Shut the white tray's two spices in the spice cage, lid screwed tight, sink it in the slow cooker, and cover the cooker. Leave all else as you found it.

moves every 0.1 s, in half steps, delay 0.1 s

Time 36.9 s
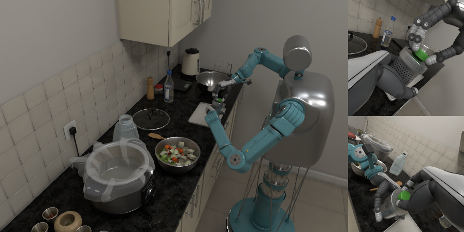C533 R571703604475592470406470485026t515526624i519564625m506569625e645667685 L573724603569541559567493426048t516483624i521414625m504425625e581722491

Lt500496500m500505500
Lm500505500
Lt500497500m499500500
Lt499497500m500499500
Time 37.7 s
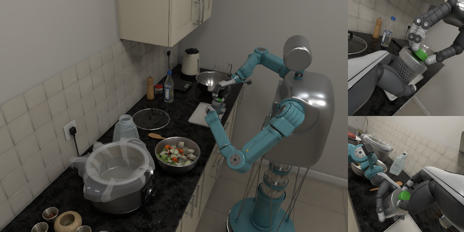C533 R571703604475592470406470485026t513526624i519564625m506570626e645667685 L573724603569541559567493426038t515475624i521414625m504429626e581722491

Rt504536485m499483493 Lt500496500
hold
Lt501488496i500510499m500506498
Lt503474490i499521498m500511496
Lt504464482i499528495m500515494
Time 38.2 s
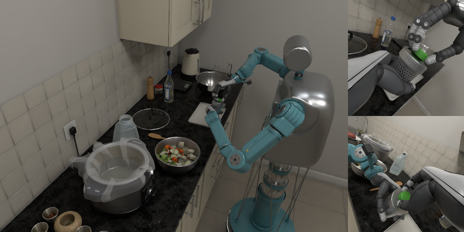C533 R571703604475592470406470485026t513526624i519564625m505569625e645667685 L573724603569541559567493426031t515469624i521417625m504430625e581722491

Lt504467485m500514495
Lt503470487i500521497
Li500518498
Lt503470487m501511497
hold
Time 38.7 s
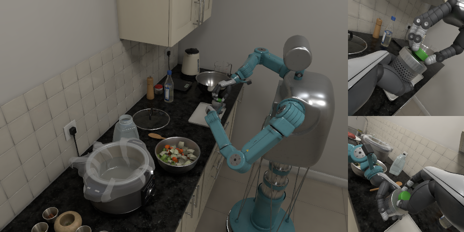C533 R571703604475592470406469485025t514526624i519564625m505569625e645667685 L573724603569541559567493426023t516466622i521423624m504433623e581723491

R500500500498510496500
R500500500493526489500
R500500500487548483500
R498500500482568477500
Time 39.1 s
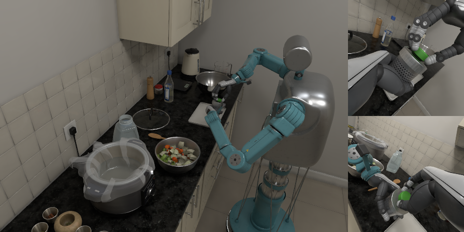C533 R571703604475592469404474499025t513526624i519563624m505569625e643667684 L573725603569541559567493426023t516466622i521423624m505433624e581723491

R498500500478582472500e427488453
R500500500474590470500
R500500500474596468500t506537485i501481492m500483493
R502500500472596466500e431468427
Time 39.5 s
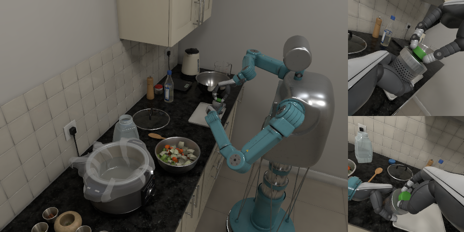C533 R570703604474591468418497557025t512526624i519563624m505569625e630666675 L573725603570541559567493426023t515466622i522423624m505433624e581723491

R502502498472596464500e449432434
R504500498472598464500e464410437 Le498498500
R504500498472598464500t507534485m500480492e476416440
R504500498470598466500t506533485i498482493m500475490e486432449 Lt509469487
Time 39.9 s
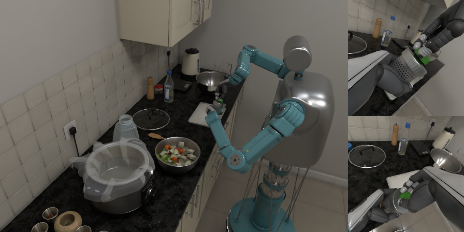C533 R570703605473591469478526594011t516537621i521554621m505572626e618655662 L573725603569542559567494426022t510466621i522425624m505434624e581723491

R504502498470598466500i499488496m499480494
R504502494470596466500t502520490i499486495 Lt514468486i498513498
R505504490468596466500i500485493
R505502490468598468500t501517491
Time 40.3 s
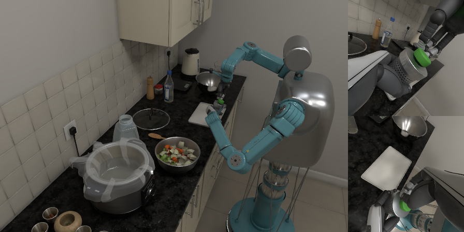C533 R570703606472591470549541577000t518546619i518554622m504561624e615648654 L573725603569541560567495426021t509468621i522429623m506434624e581723490

R505502490468598468500t500514492i503487494m501492496e496520502 Lt513468486i499511498
R503502492468596468500t500511495i503490496m501494498
R503502492468596468500t499509496i503492497m500496498
R501502492468598468500t499507497m500497499
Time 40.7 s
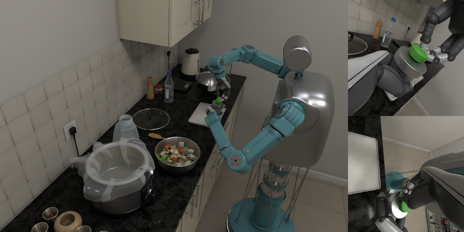C533 R571704605472591471593534516000t519545619i519554622m505559623e614653655 L572725603569540560567495426021t515467621i521428623m506434624e581723490

R498502494468600468500t499505498i501494498 Lt508469487m499511496
R496502494470600470500t499504498i501495498m500498499
R496500496470596470500t499503498m500498499
R496500496472590472500 Lt503470488m499510496
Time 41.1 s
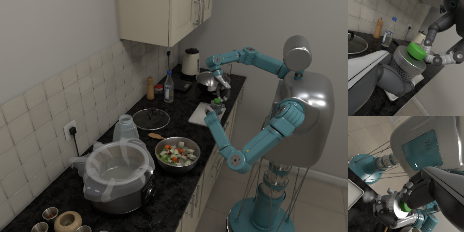C533 R572704605473592472583508445000t518545620i521555623m505560623e620659664 L572725603569540560567493426021t519467621i520427623m505435624e581723490

R494500498476578476500
R492500499481562483500t500507497i499493497m500495498
R492502499487542489500t499503499i499498499m500498499
Rt498483505i500516504m499513502 Lt500471488i501514499
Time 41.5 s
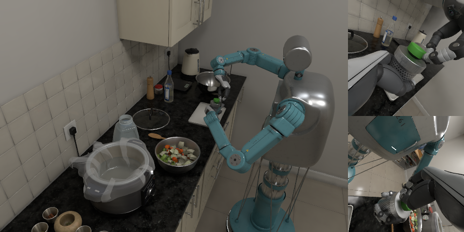C533 R573704604474592472547486413000t518544619i521554622m505562624e629664674 L572725603570540560567492426021t521466621i520426623m504435623e581723491

R492502501498504502500t498464506i501535504m499530502
R492500501502496504500t497454505i501542502m499534501
R494500502503484508500t495457500m500525499
R496500502507468513500t497470497 Lt502470488i500515498m500506498
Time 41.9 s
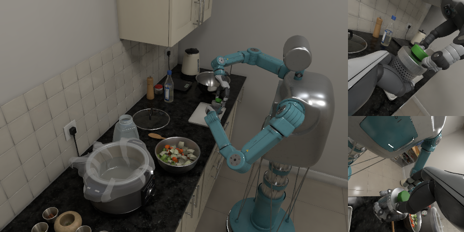C533 R572704604474592472545486412067t516509626i521590627m504592626e630664675 L573725603570540559567493426020t517467621i521426624m504437622e581723491

R498500500513450517500t499490499
R498500500520434523500t500501500
R498500500524418528500
R498500500528408530500
